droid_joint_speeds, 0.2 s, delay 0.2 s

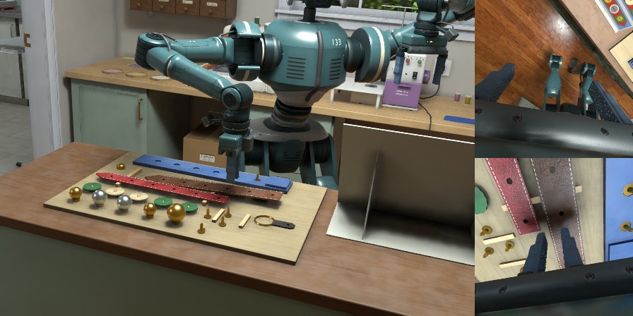R joints 99 66 -111 110 -90 77 -14, 420 -315 76, 0 1 -100, -85 53 0, 22. L joints -33 133 59 113 129 -90 56, 363 204 322, 0 0 -100, 0 -100 0, 110. Torso joints 380. Base. Camera 1588 -613 581, -90 24 -35, 23 97 6

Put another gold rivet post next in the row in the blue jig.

[-0.14, -0.37, 0.01, -0.80, 0.16, -0.09, -0.45, 0.80, 0.00, 0.00, 0.00, 0.00, 0.00, 0.00, 0.00, 0.00, 0.000, 0.000, 0.000, 0.00]
